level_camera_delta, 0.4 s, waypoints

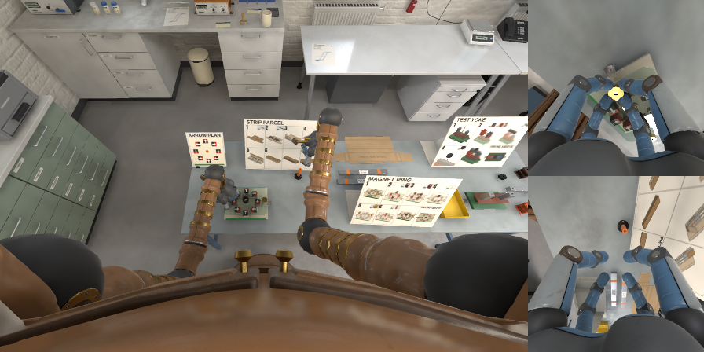R 237 870 528, 0 100 0, 71 0 71, 46, tips 0 -32 179, 32 0 179, 0 33 179, -32 0 179. L -195 1039 388, 0 100 -1, -24 1 97, 23, tips 0 21 179, 21 1 178, 1 -22 178, -22 0 178. Base. Head 0 63. Camera 1106, 0 89 45, 100 0 0

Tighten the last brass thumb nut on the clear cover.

R500500500i500500500m500500499r500500500 L500501499500513500495t500499499i499500499m500501499r502500499 B500500500
